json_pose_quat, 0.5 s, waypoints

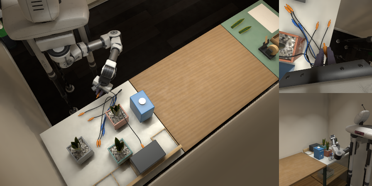R 484 149 163, 7 -37 -93, -70 -68 22, 13. Base. Camera 1112 162 1465, -39 16 -91, 31 95 4
{"arm": {"position": [0.484, 0.149, 0.163], "rotation": [0.161, 0.912, -0.363, 0.104], "gripper": 0.013}, "base": [0.000, 0.000, 0.000]}

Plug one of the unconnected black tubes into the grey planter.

{"arm": {"position": [0.495, 0.093, 0.139], "rotation": [0.241, 0.822, -0.508, 0.090], "gripper": 0.000}}
